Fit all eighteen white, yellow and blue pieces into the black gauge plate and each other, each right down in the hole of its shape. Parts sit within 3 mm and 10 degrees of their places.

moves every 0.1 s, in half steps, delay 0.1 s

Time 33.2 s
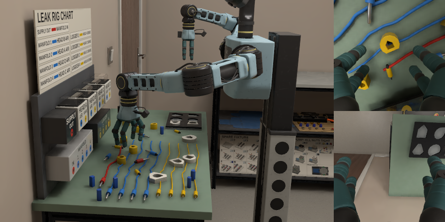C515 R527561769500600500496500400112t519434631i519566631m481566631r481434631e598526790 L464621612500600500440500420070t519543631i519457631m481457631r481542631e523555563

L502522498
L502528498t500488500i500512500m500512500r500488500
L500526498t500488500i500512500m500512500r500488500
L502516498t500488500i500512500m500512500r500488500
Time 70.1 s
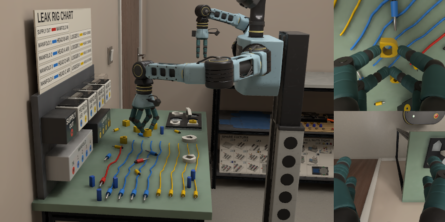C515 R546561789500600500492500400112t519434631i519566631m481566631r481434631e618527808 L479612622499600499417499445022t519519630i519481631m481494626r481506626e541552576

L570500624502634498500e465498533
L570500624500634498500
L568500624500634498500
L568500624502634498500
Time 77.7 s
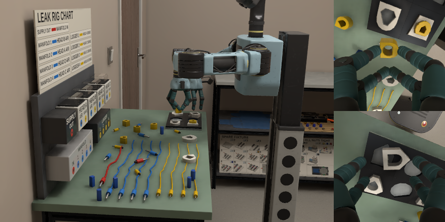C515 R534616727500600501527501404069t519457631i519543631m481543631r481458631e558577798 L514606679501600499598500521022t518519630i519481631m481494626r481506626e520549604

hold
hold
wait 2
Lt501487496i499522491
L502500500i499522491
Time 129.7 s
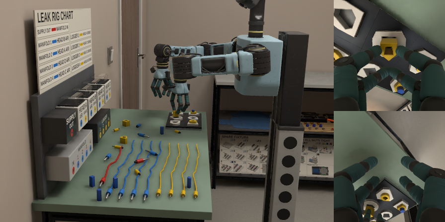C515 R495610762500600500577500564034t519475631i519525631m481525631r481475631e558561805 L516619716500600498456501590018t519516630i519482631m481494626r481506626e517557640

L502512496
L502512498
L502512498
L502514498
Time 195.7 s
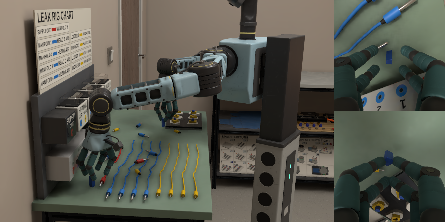C515 R501615674500600500434500575009t519488630i519512631m481505630r481495630e548564735 L446619533489599509437500422032t519525631i519476632m481476631r481524631e526551544

R536476542500624498500e525518536
R536482542500626498500e523506536
R537488544502626498500e524494540
R537490544502624498500
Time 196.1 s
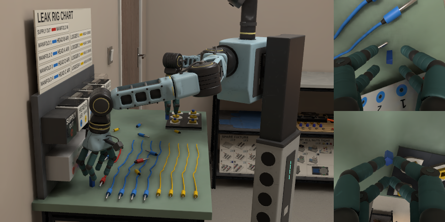C515 R506611681500600499498501600009t519487631i519512631m481505630r481495630e552566742 L446619533490599509437500422032t519525631i519476632m481476631r481524631e526551544

R537492546502624498500
R539494544500624498500e530492539
R539498544500624498500e532488541
R539500544500624498500
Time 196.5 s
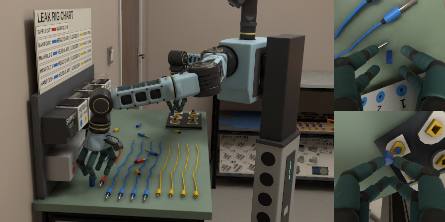C515 R512609688500600499564501577009t519487631i519512631m481505630r481495630e557565750 L446619533490599509437500422032t519525631i519476632m481476631r481524631e526551544

R539502545502624498500
R539502544502624498500
R539504544502624498500
R537504544500624500500e543504533
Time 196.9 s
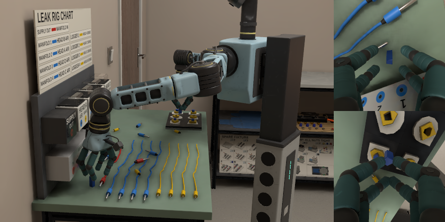C515 R518609696500600499599500515009t519487631i519512631m481505630r481495630e564565757 L446619533489599509437500422032t519525631i519476632m481476631r481524631e526551544

R539506545500624500500e543494533
R539508545500620498500e545494532
R539514545500598498500
R536520542500570498500
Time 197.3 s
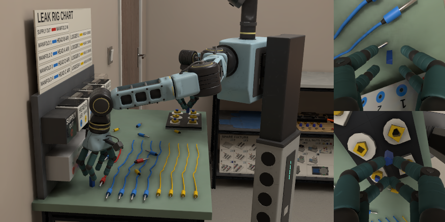C515 R524610703499600500585500447009t519487631i519512631m481505630r481495630e572566763 L446619533489599509437500422032t519525631i519476632m481476631r481524631e526551544

R526516530
R515510515502516498500
hold
Ri500478489
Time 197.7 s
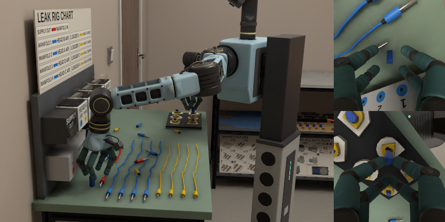C515 R528613709500600500565500424009t519487631i519512631m481505630r481495630e578567766 L446619533489599509437500422032t519525631i519476632m481476631r481524631e526551544

R502498500500500500500
hold
R504502501
R504506501498496500500
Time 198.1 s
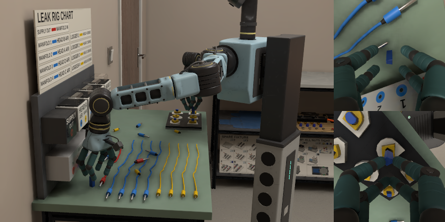C515 R528613709500600500564500423009t519487631i519512631m481505630r481495630e578567766 L446619533489599509437500422032t519525631i519476632m481476631r481524631e526551544

R504510499
R502512500
R502512502498498500500
R502512502
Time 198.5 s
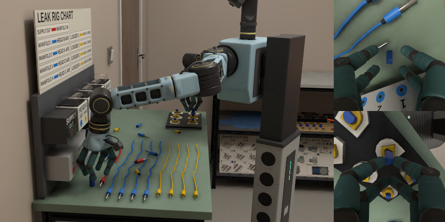C515 R529615709500600499565499424009t519487631i519512631m481505630r481495630e579567766 L446619533489599509437500422032t519525631i519476632m481476631r481524631e526551544

R502512502
R502514500
R502514500
R504512499
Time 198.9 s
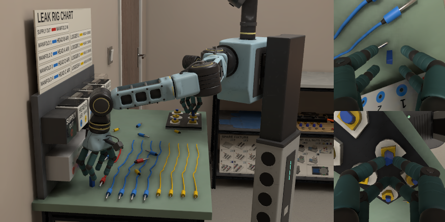C515 R528617709501600498566499425009t519487631i519512631m481505630r481495630e579568766 L446619533489599509437500422032t519525631i519476632m481476631r481524631e526551544

R504512501
R502512502
R502512502
R502512500
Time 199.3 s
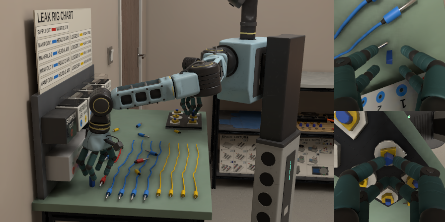C515 R528619709500600499566499425009t519487631i519512631m481505630r481495630e580569766 L446619533489599509437500422032t519525631i519476632m481476631r481524631e526551544

R502510500
hold
hold
hold
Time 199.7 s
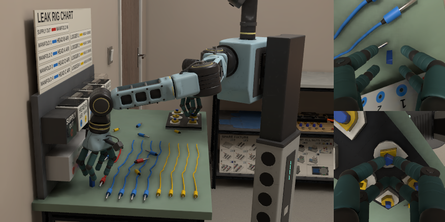C515 R528621709500600499566499425009t519487631i519512631m481505630r481495630e580570766 L446619533489599509437500422032t519525631i519476632m481476631r481524631e526551544

R504502501t500509496i500483492m500486493r500514493 L504508501t500495500i500506500m500505500r500495500
Rt500503499i500494498m500495498r500505498 L504520499
Rt500499500i500501500m500501500r500499500 L504526499t500495500i500506500m500505500
R504494497t500497500i500503500m500503500r500497500 L504524499t500495500i500506499m500505500r500496500
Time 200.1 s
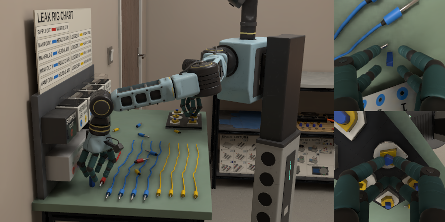C515 R529621709500600498566499425010t519486631i519513631m481506630r481494630e580570766 L446622533490599509437500422024t519520631i519481632m481480631r481520631e526551544

R508478486500498500500t500495500i500505500m500505500r500495500 L504516499t500495500i500506500m500505500r500496500
R514460469500492500500t500493500i500507500m500510500r500490500 Lt500495500i500506500m500505500r500496500
R528452432500470502500t500496500i500504500m500510500r500490500 Lt500495500i500505500m500505500r500496500
R541452396502446502500t500499500 Lt500495500i500506500m500505500r500496500
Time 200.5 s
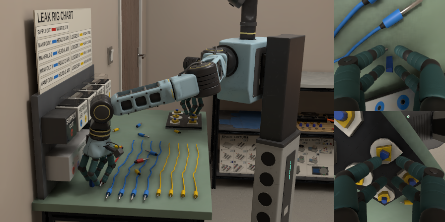C515 R530617706500600499568499427022t519480631i519519631m481513631r481487631e579569766 L446624533489599509437500422011t519514631i519487631m481485631r481516631e525551544

R548458375502430502500t500501500 Lt500495500i500506500m500505500r500496500
R549466375502428500500m500502501r500498501e408468442 Lt500495500i500505500m500505500r500496500
R543478394500446500500e420466444 Lt500495500i500505500m500500499r500501500
R534488422500464500500 Lt500499499i500502499m500503499r500498499
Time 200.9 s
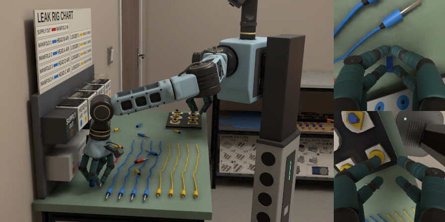C515 R537611686499600500590501456023t519481631i519519631m481519631r481481631e566567758 L446624532489599509437500422000t519508631i519493631m481488632r481514631e525551544

R524494453 Lt500497498i500507497m500508497r500492497
L503494504t500497498i500507496
L506470511t500497499i500505498m500507498r500494498
L511442526t500498499i500503498m500506498
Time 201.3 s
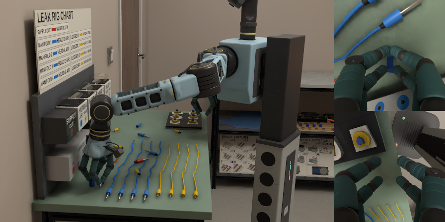C515 R540610678500600500594501467023t519481631i519519631m481519631r481481631e559564752 L446624533490599509437500422000t519507631i519495631m481489631r481513631e525551544

L526426564
L540426604e553484490
L551444639500500500500e553490492
L558464656e544494496
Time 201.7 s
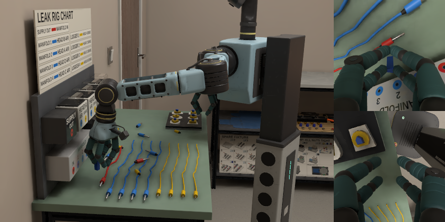C515 R541610678500600500594500467023t519481631i519519631m481519631r481481631e559564752 L450613544489599508438499422000t519507630i519494630m481489631r481513631e531549543

L562484663e528492499
L562494667502504500500e514494499
L563498669502522500500e496496501
L563498669504546497500e478500500
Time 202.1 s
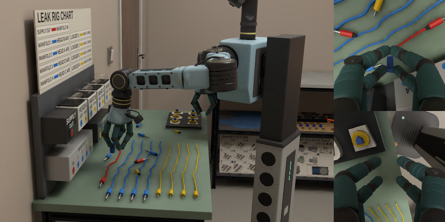C515 R540610678500600500594500467023t519481631i519519631m481519631r481481631e559564752 L459610571488599507437498423000t519507630i519494630m481489631r481513631e538547542

L563500669504580497500e454502505
L563500669504606497500e432504509
L563500669502622498500e408506518
L562500667502630498500e386506530
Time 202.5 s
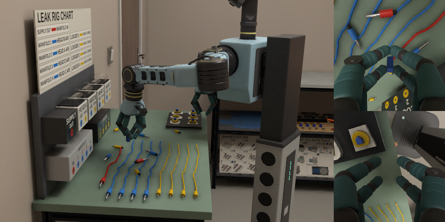C515 R540610678500600500594500467023t519481631i519519631m481519631r481481631e559564751 L469610599494599511409499458000t519507630i519494630m481489631r481513631e532547543

L563500669502632498500e364508544
L563498669502632498500
L563498669502632498500
L565498669502632500500
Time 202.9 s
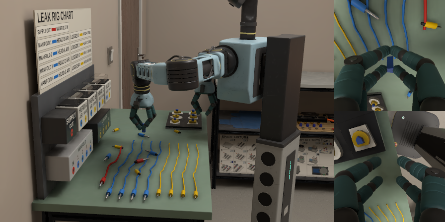C515 R540610678500600500594500467023t519481631i519519631m481519631r481481631e558564751 L478610627504599512405500531000t519507630i519494630m481489631r481513631e510548549

L565500671504632499500
L565500671504634497500e366510672
L565498671502632498500e388508692
L565498671502632500500e415506707
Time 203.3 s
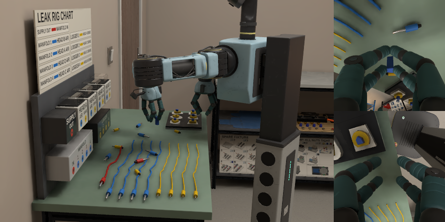C515 R540610678500600500594500467023t519481631i519519631m481519631r481481631e558564751 L488610655512599505453501588000t519507630i519494630m481489631r481513631e484550572

L565498671502632500500e445506714
L565500671504632499500e477506720
L567500670504632499500e504502715
L567502670504630499500
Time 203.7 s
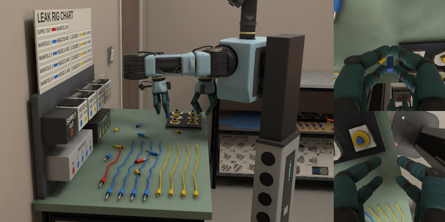C515 R540610678500600500594500467023t519481631i519519631m481519631r481481631e558563751 L497610683514599495526501597000t519507630i519494630m481489631r481513631e472551607

L565506663502626500500
L561510651504616499500
L552516622504586501500
L539522588504554501500
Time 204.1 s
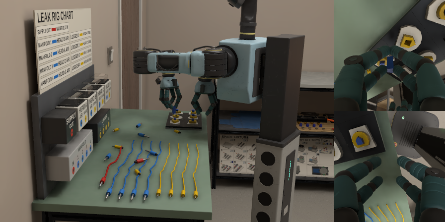C515 R541610678500600500594500467023t519481631i519519631m481519631r481481631e558564751 L506612709509599487582500557000t519507630i519494630m481489631r481513631e479552640

L522516551504528501500
L511510524
hold
hold
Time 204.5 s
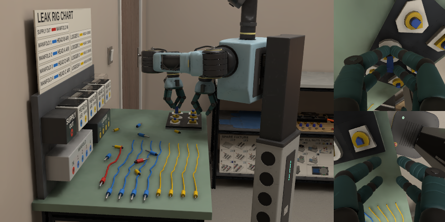C515 R541610678500600500594500467023t519481631i519519631m481519631r481481631e558564751 L510614718506599487591500542000t519507630i519494630m481489631r481513631e486553652

hold
Lt500499500
hold
Lt500499499
R499500496 L499500496
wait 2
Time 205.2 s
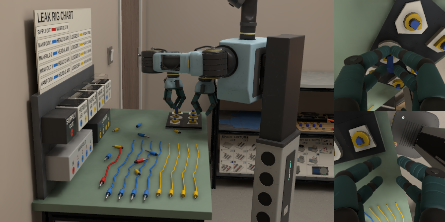C515 R541610678500600500594500467023t519481631i519519631m481519631r481481631e558564751 L510614719506599487591500542000t519508630i519495630m481489631r481513631e486553652

hold
Lt500498500
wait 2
L502500498500498500500
L501500496498496502500t500498499
L499504494498494502500
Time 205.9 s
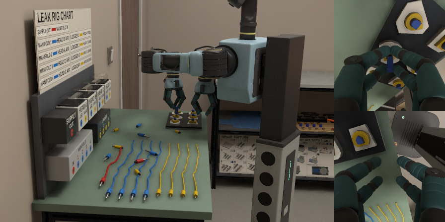C515 R540610678500600500594500467023t519481631i519519631m481519631r481481631e558564751 L510615718506599487591500542000t519508631i519495630m481489631r481513631e486553652

L499508494
L499510496500498500500
L502512498
L502512500
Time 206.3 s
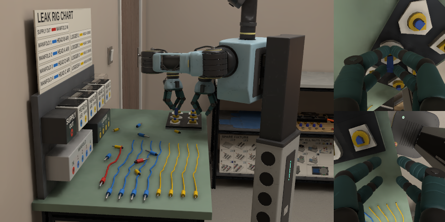C515 R540610678500600500594500467023t519481631i519519631m481519631r481481631e558564751 L509616718505599487590501544000t519508630i519495630m481489631r481513631e486554652

L502512500
L502512498
L502512498
L502514498
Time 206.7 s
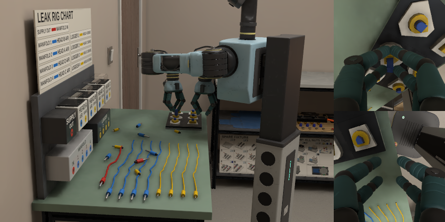C515 R540610678500600500594500467023t519481631i519519631m481519631r481481631e558564751 L509618718506599487590501544000t519508630i519495630m481489631r481513631e486555652

L502514498
L502514498
L502512500
L502510500
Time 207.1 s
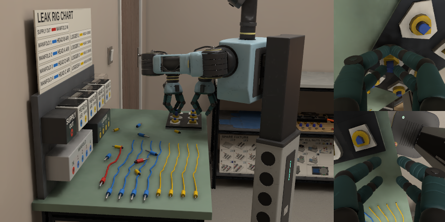C515 R540610678500600500594500467023t519481631i519519631m481519631r481481631e558564751 L510620718506599487590501544000t519508630i519495630m481489631r481513631e486556652

hold
hold
hold
L500502498i500503499m500505498r500495499
Lt500511503i500489503m500492502r500508502
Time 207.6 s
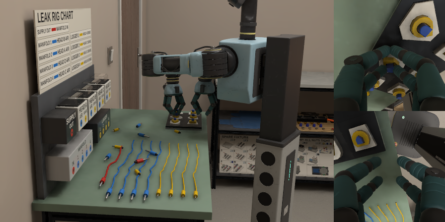C515 R540610678500600500594500467023t519481631i519519631m481519631r481481631e558564751 L510622718506599487590501544000t519508630i519495630m481489631r481513631e486557652

L502500498t500536505i500463505m500467504r500531504
L500494498t500550501i500446501m500451500r500547501
L489470496502490502500t500542497i500454498m500457497r500544498
L475438497502476502500
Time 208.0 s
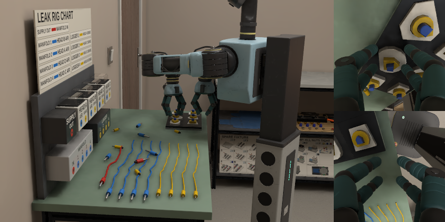C515 R540610678500600500594500467023t519481631i519519631m481519631r481481631e558564751 L509622718506599487590501544059t519540636i519465636m481463636r481537635e486557652

L460418493507440505500r500511497
L449410491510404508500i500495498
L443410488510380512500
L441412491511374514500
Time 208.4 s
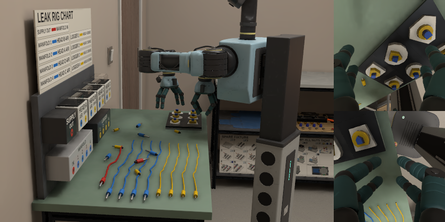C515 R540610678500600500594500467023t519481631i519519631m481519631r481481631e558564751 L504610717506600492573501568109t519563631i519438632m481438631r481562631e482551647

L441424491507394513500
L446442492504422509500
L462464495501454506500
L479482498
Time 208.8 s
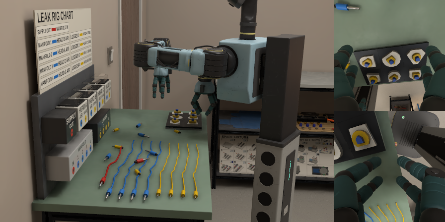C515 R540610678500600500594500467023t519481631i519519631m481519631r481481631e558564751 L493597716501600500519500598110t519563631i519437631m481437631r481563631e479545641

hold
hold
hold
R508482509t500494500i500506500m500506500r500494500
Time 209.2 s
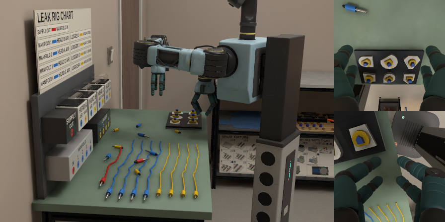C515 R540610678500600500594500467023t519481631i519519631m481519631r481481631e558564751 L491595716500600500509500600110t519563631i519437631m481437631r481563631e479543640

R516464519t500482500i500518500m500518500r500482500e513466524
R530446539t500472500i500529500m500529500r500471500e529446543
R541438553t500468500i500533500m500533500r500467500e542446551
R546442558m500524499r500476499
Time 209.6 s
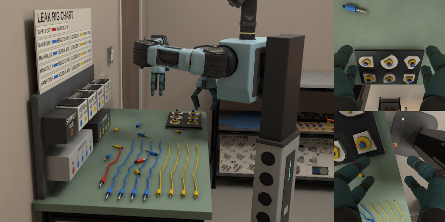C515 R543604682499600500594501467065t519458632i519540632m481539632r481461632e560560754 L491595716500600500509500600110t519563631i519437631m481437631r481563631e479543640

R543452555i500513499
R534464542e546476536
R524476530e536476528
R513486516e521478516
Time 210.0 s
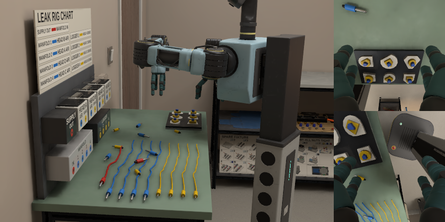C515 R549596691499600499594501467099t519442631i519557631m481557631r481443631e568554762 L491595716500600500509500600110t519563631i519437631m481437631r481563631e479543640

Re509488506
hold
hold
hold
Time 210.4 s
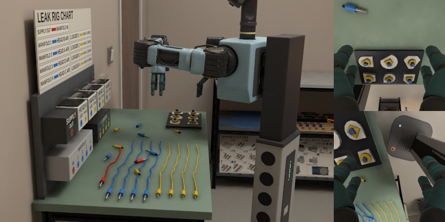C515 R550595692499600500594500467100t519442631i519558631m481558631r481442631e571551764 L491595716500600500509500600110t519563631i519437631m481437631r481563631e479543640

hold
hold
hold
hold
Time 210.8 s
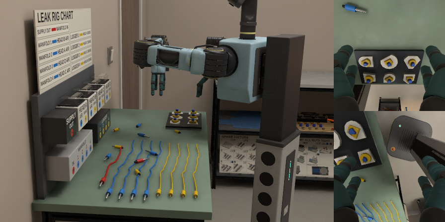C515 R550595692500600500594500467100t519442631i519558631m481558631r481442631e571551764 L491595716500600500509500600110t519563631i519437631m481437631r481563631e479543640

hold
hold
hold
hold
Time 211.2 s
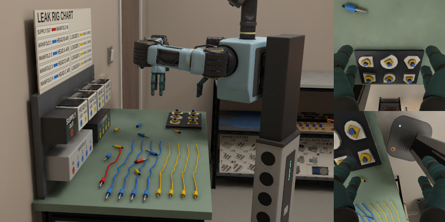C515 R550595692500600500594500467100t519442631i519558631m481558631r481442631e571551764 L491595716500600500509500600110t519563631i519437631m481437631r481563631e479543640

done
